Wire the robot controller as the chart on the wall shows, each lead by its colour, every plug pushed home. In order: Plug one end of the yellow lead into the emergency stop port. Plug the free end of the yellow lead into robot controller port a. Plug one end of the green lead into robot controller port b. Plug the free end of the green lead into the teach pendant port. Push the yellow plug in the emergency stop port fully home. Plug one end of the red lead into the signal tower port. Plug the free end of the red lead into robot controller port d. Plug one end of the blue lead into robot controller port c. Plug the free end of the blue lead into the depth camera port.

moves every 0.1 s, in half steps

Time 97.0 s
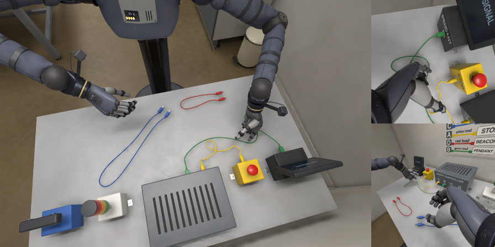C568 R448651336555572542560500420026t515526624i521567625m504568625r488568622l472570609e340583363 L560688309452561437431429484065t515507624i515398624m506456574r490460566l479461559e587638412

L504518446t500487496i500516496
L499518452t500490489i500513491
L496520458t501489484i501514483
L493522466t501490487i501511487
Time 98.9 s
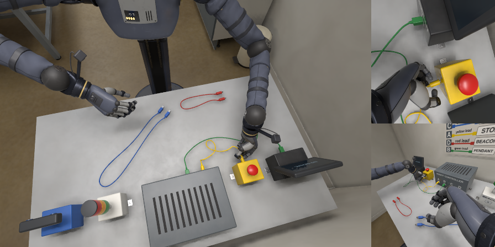C568 R448651335555572542560500420026t515526624i521567625m504568625r488568622l472570609e340583363 L556700291452561437431429484016t517475606i517432608m506456574r490460566l478461560e575652397

hold
L500502500
L499504499r499499500
L499504499
hold
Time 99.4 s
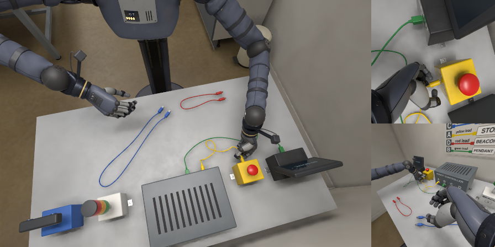C568 R448651335555572542560500420026t515526624i521567625m504568625r488568622l472570609e340583363 L556701291452561437431429484016t517475606i517432608m506456574r489459566l478461560e574652397

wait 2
Lt500496501i500505500
Lr501500500
Lt501496500i501505500
Lt501497500i501505500
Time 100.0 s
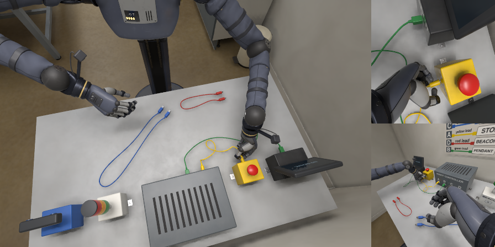C568 R448651335555572542560500420026t515526624i521567625m504568625r488568622l472570609e340583363 L556701291452561437431429484009t517471607i518437608m506456574r490459566l478461560e574652397

Li501505500
Lt500498500i500505500
Lt500497500i500501500
Lt500496500
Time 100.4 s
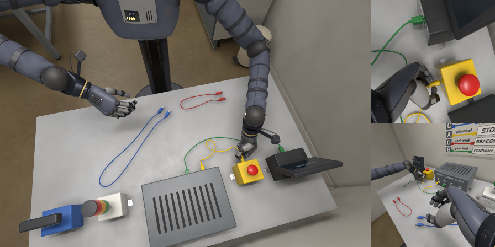C568 R448651335555572542560500420026t515526624i521567625m504568625r488568622l472570609e340583363 L556701291452561437431429484004t518468607i518440609m506456574r490459566l478461560e574652397

Lt500496500
Lt500501499i500502499
Lt500496497i501507497m500500498r500500499l500500499
Lt501492495i502511494m500500497r500500497l501500497
Lt501488494i502513493m500500497
Lm500500497r499500497l501499497
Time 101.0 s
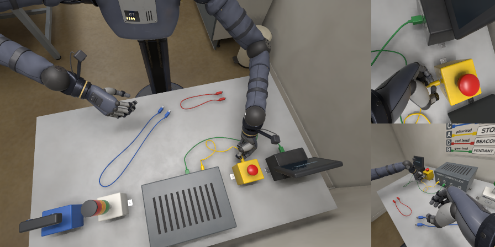C568 R448651335555572542560500420026t515526624i521567625m504568625r488568622l472570609e340583363 L556701291452561437431429484001t518465605i518442607m506456572r491459564l479461558e574652397

Lt501489495m500500497r499500497l501499497
Lm500500497
Lt501489494i503512493m500500497r500500497l500500498
Lm500500497l500500498
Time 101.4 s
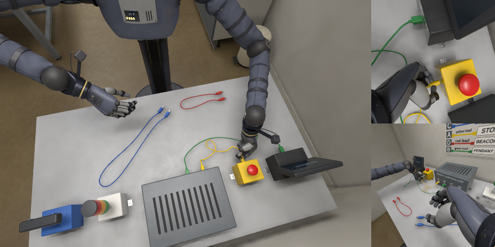C568 R448651335555572542560500420026t515526624i521567625m504568625r488568622l472570609e340583363 L556701291452561437431429484001t518465606i519442608m507456568r490459561l479460555e574652397

hold
Li498513492m500500497r500499497l500499498
hold
hold
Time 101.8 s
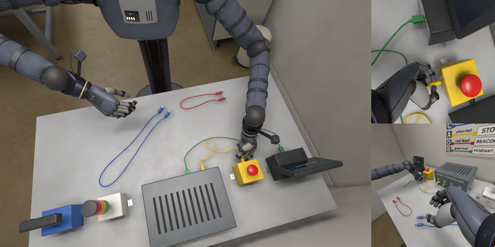C568 R448651335555572542560500420026t515526624i521567625m504568625r488568622l472570609e340583363 L556701292452561437431429483001t518465606i524442609m507456565r490459558l478459552e574652397

Lt501488494m500499498r500499498l500499499
hold
L501494496t501485492i498516490r500499499l500499499
L503494491t501484491i498517489
L504494490
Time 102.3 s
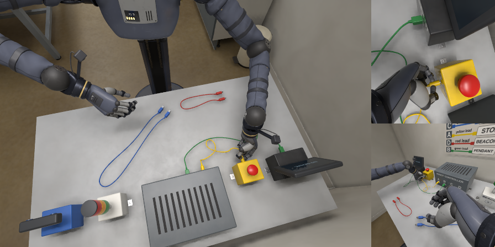C568 R448651335555572542560500420026t515526624i521567625m504568625r488568622l472570609e340583363 L557701291452561437431429484001t516464606i520442608m507455563r490457556l478458551e574652396

L504496490i502517489
L504498487
L501498484
L501500482
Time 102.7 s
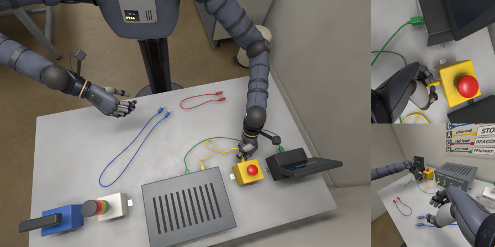C568 R448651336555572542560500420026t515526624i521567625m504568625r488568622l472570609e341583363 L557701291452561437431429484001t515464605i519442608m507455563r490457556l478458551e574652396

L505500483
L505498483
L505496483
L504494484
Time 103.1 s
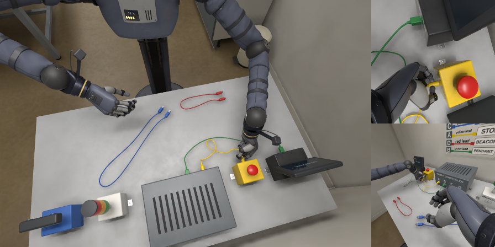C568 R448651336555572542560500420026t515526624i521567625m504568625r488568622l472570609e341583363 L557701290452561437431429483001t515465605i519443608m507455563r490457556l478458551e573652395

hold
hold
hold
L503496489t505486493i502515491m500500501
L500498494t504495499i501505496m500501505r500500503l500500502
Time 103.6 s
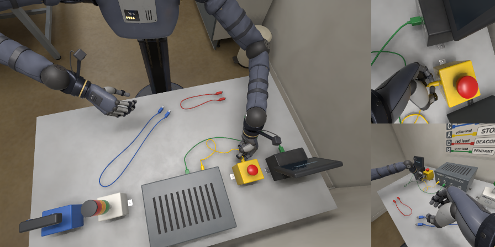C568 R448651336555572542560500420026t515526624i521567625m504568625r488568622l472570609e340583363 L557701290452561437431429483001t515465605i519442608m507455563r490457556l478458551e574652395

L500498494t503505500i499494499m500501509r500501504l501503505
L500498494500500500500t502508501i499490500m500499508r500502508l501503507
L499498501t501509502i497490501m500500506r500502507
L496500513t500506501m500500504r500501506l500500504
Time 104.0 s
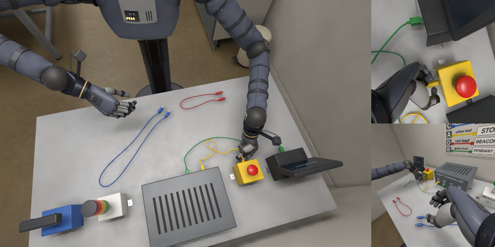C568 R448651335555572542560500420026t515526624i521567625m504568625r488568622l472570609e340583363 L557700290452561437431429484012t517472606i518434608m507455572r490460564l479461558e574652396

L496500521i499498500r500500505l500500502
L498502523i500501500e513492518
L498502514r500500501
L499500504m499500500r500500499
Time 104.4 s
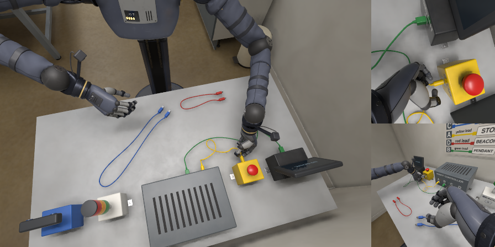C568 R448651335555572542560500420026t515526624i521567625m504568625r488568622l472570609e340583363 L556700294452561437431429484015t517474606i517432608m507456574r490460568l479461560e576651399

Lt500499500r500500498
hold
hold
L500500494
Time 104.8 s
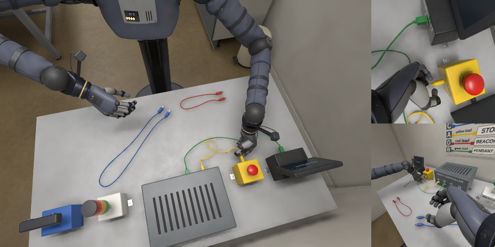C568 R448651335555572542560500420026t515526624i521567625m504568625r488568622l472570609e340583363 L556700294452561437431429484014t517474606i517433608m506456574r490460566l479461559e576651399

L501500487
L501502484m501500500
L501500484
hold
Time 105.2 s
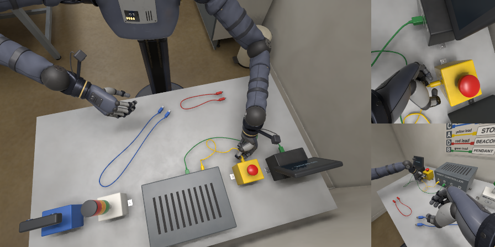C568 R448651335555572542560500420026t515526624i521567625m504568625r488568622l472570609e340583363 L557701291452561437431429483014t517473606i517433608m507456574r490460566l479461559e575652397

L501500496
hold
hold
Lt500496500i501504500
Lt500495500i501505500
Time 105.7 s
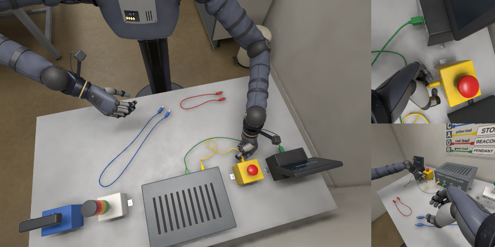C568 R448651335555572542560500420026t515526624i521567625m504568625r488568622l472570609e340583363 L557701291452561437431429483011t517472606i518435608m507456574r490460566l479461559e574652396

Li501505500
Li500505500
Li500505500
Lt500499500i500505500
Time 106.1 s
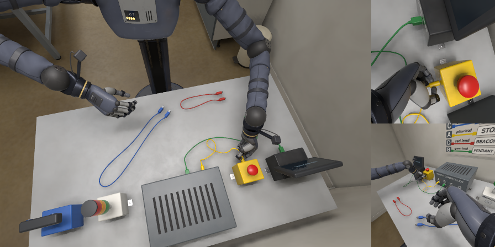C568 R448651335555572542560500420026t515526624i521567625m504568625r488568622l472570609e340583363 L557701291452561437431429484004t517468607i518441608m507456574r490460566l479461559e574652396

Lt500497500i501505500
Lt500496500i500500499
Lt501498499i501504498
Lt501491495i502510494m500500498r500500497l500500498
Lt502485491i503516490m500500497l501500497
Lt502484491i503517490m500500497r500500497
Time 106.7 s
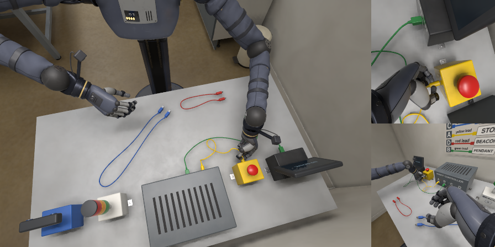C568 R448651335555572542560500420026t515526624i521567625m504568625r488568622l472570609e340583363 L557701291452561437431429483001t518466606i519443608m507456572r490460564l479461557e574652396

Lt502484491m500500497r500500497l501499497
Lm500500497
Lm500500497r500500497l500500498
Lt502483490i503517489m500500497r500500497l500500498
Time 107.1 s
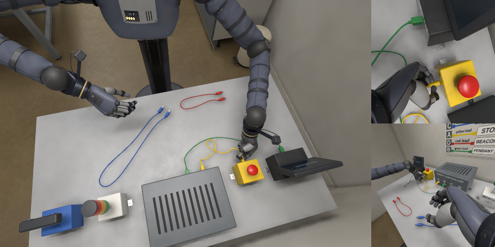C568 R448651335555572542560500420026t515526624i521567625m504568625r488568622l472570609e340583363 L557701291452561437431429483001t518465606i519443608m507456568r491460561l479460555e574652396

hold
L498498496m500500497r500499497l500499498
L498496493
L500494489m500500497l500499498
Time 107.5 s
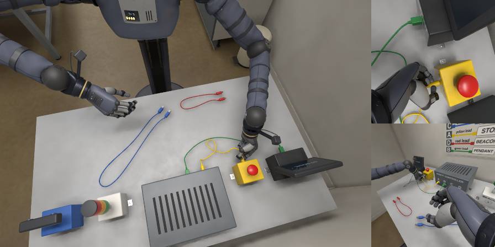C568 R448651336555572542560500420026t515526624i521567625m504568625r488568622l472570609e340583363 L557701291452562437431429483001t517465606i518443608m507456565r491459558l479460552e574652396

L501494487m500499498r499499498
L500496486
L497498483
L498498482
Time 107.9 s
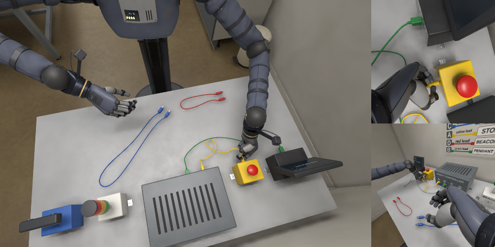C568 R448651336555572542561500420026t515526624i521567625m504568625r488568622l472570609e341583363 L557700290452562437431429483001t517465606i518443608m507455563r490458556l478459551e574652395

L500500480
R498502496 L500498480
L498496482
hold
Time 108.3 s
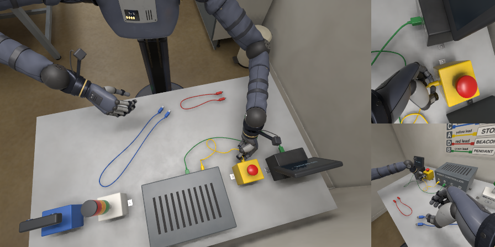C568 R448651336555572542561500420026t515526624i521567625m504568625r488568622l472570609e340583363 L557700290453562437431430483001t517465605i518443608m507455563r490458556l478459551e573652395

hold
hold
L498496487t503486493i503515491r500499500l500499500
L498498493t502494498i501505496m500501504r500501502l500500503
L500498494500500500500t501505501i499494499m500500506r500501505l501502507
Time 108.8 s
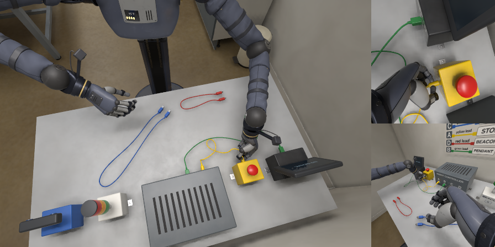C568 R448651336555572542560500420026t515526624i521567625m504568625r488568622l472570609e340583363 L557700290452562437431429483001t517465605i518442608m507455564r490458557l478459552e574652395

L501496496t501507500i499490500m500502508r500502509l500501505
R500500497 L506488508t500509501i498490501m499501507r500501508l500501503
R501500499 L512476528i499493501m499500505r500500506l500500502
L518462548500502500500i500498500
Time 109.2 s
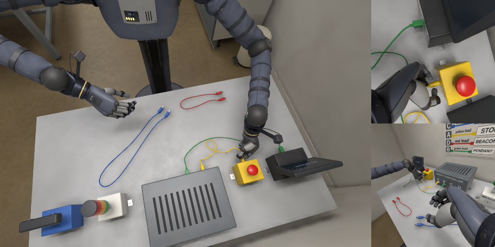C568 R448651335555572542560500420026t515526624i521567625m504568625r488568622l472570609e340583363 L558698292453562437431429483014t517473606i517432608m506457573r490460566l478460557e576650398

L520448558i500501500r500500501
L517434563499500501500r500500499l501500501e549442555
L510432559t500499500
L504456537
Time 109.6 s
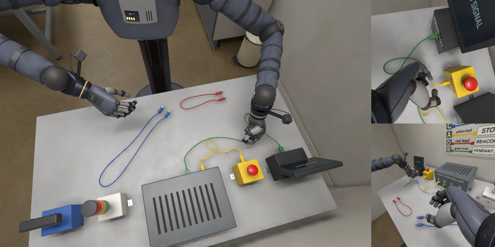C568 R448651335555572542560500420026t515526624i521567625m504568625r488568622l472570609e340583363 L562685305453561436431429483015t517474606i517432608m506456574r490460567l479460559e586639409

L499484513
hold
hold
hold
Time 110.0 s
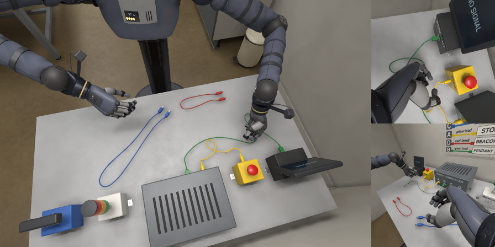C568 R448651335555572542560500420026t515526624i521567625m504568625r488568622l472570609e340583363 L562683306452561437432429483014t517473606i517432608m506456574r490460566l479460559e587637410

hold
L501500501
L501500501
L501500501
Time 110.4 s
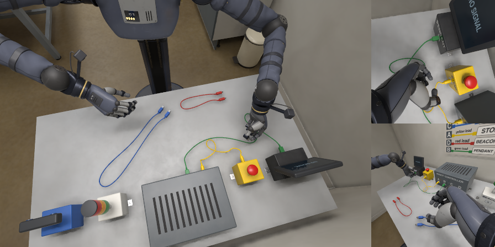C568 R448651335555572542560500420026t515526624i521567625m504568625r488568622l472570609e340583363 L562683307452561437432429483014t517473606i517432608m506456574r490460566l479460559e587637411

hold
hold
B500500503
B500500513
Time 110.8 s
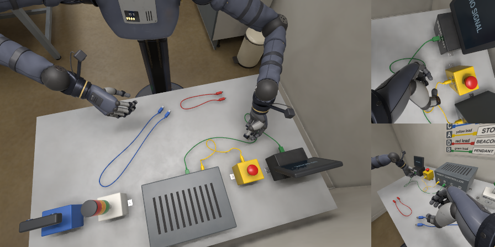C568 R448651335555572542561500421026t515526624i521567625m504568625r488568622l472570609e341583363 L562683307452561437432429483014t517473606i517432608m506456574r490460566l479460559e587637411

B500500528
L503500503 B500500543
R504500501 B500500555
L506500503 B500500565
